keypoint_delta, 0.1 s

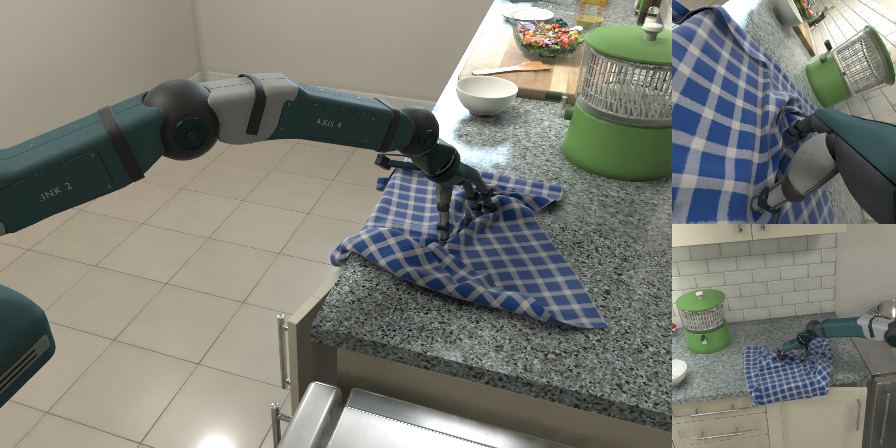R 230 599 918, 18 97 -16, 72 -2 70, 93, tips 17 -5 124, 21 103 125, 4 104 126. Camera 1523, 0 55 84, 100 -1 0

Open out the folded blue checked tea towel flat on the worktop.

R507499489476503515497502504t501499500i500500500m500500500
